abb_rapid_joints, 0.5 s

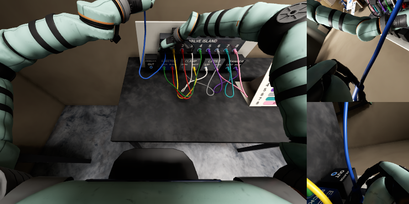R joints 109 36 -119 57 -20 39 68, 677 -63 171, 49 3 -87, -6 100 0, 3, tips 14 28 90, 16 48 92, 6 38 52. L joints 86 57 -59 111 15 -38 7, 597 31 426, 99 -6 10, 7 99 -11, 3, tips 15 -27 90, 15 -48 91, 6 -38 52. Torso joints 260. Base. Head 0 52. Camera 125 0 522, 52 0 -85, 0 -100 0
T_ROB_R: MoveAbsJ [109.4,36.4,-118.6,57.1,-19.6,39.4,67.9], vmax, fine, tool0;
T_ROB_R: g_MoveTo 2.9;
T_ROB_R: Set_thumb [14.5,27.9,90.3];
T_ROB_R: Set_index [16.2,48.3,91.8];
T_ROB_R: Set_middle [5.6,38.5,52.1];
T_ROB_L: MoveAbsJ [86.1,56.8,-59.1,111.4,15.3,-37.6,7.4], vmax, fine, tool0;
T_ROB_L: g_MoveTo 3.2;
T_ROB_L: Set_thumb [14.5,-27.0,90.1];
T_ROB_L: Set_index [15.3,-47.9,91.4];
T_ROB_L: Set_middle [5.5,-37.6,52.2];
Set_torso [260.1];
Set_base [0.0,0.0,0.0];
Set_head [0.1,52.0];

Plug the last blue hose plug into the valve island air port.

T_ROB_R: MoveAbsJ [109.5,36.4,-118.5,57.3,-19.6,39.4,67.9], vmax, fine, tool0;
T_ROB_R: g_MoveTo 4.8;
T_ROB_R: Set_thumb [14.4,26.9,90.2];
T_ROB_R: Set_index [15.6,49.4,91.8];
T_ROB_R: Set_middle [5.6,38.0,52.4];
T_ROB_L: MoveAbsJ [86.1,56.7,-59.1,111.2,15.2,-37.5,7.4], vmax, fine, tool0;
T_ROB_L: g_MoveTo 0.0;
T_ROB_L: Set_thumb [15.3,-33.8,87.3];
T_ROB_L: Set_index [16.6,-41.5,88.2];
T_ROB_L: Set_middle [5.5,-37.7,53.0];
Set_base [0.2,0.0,0.0];
